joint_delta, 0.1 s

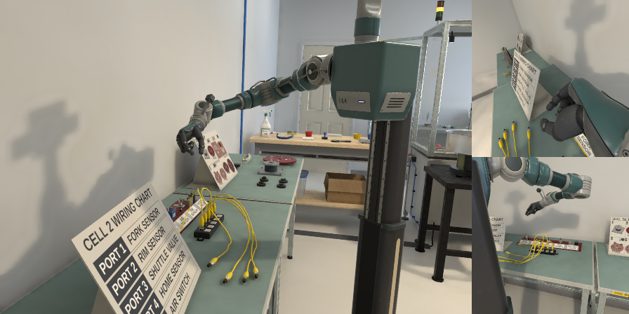R joints -8 76 -7 97 131 -41 -13, 474 -307 315, -5 74 -67, 100 9 3, 8, tips 16 31 124, 15 63 126, 6 44 74, -10 40 66, -21 39 59. Torso joints 916. Base. Camera 956 855 535, -47 -86 -18, -88 47 3

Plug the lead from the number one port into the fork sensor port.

R500499500498501499499501t500500500i500500500m500500500r500500499l500500500 B497502532
